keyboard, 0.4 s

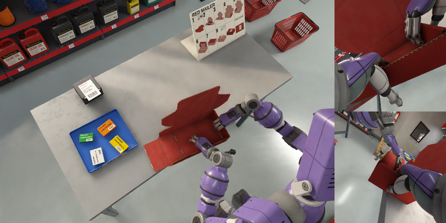R 369 1204 491, -12 99 -6, -90 -13 -42, 4, tips 15 49 124, 21 68 124, 5 68 124, -12 69 121. L 251 1224 382, -6 99 9, 54 10 -84, 96, tips 15 12 123, 21 -106 124, 4 -106 125, -13 -107 122. Base. Camera 1235, 5 90 43, 100 -6 0

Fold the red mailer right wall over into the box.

R> d3 w1 x4 index 1 1 1 ring 0 0 -2 L> x8
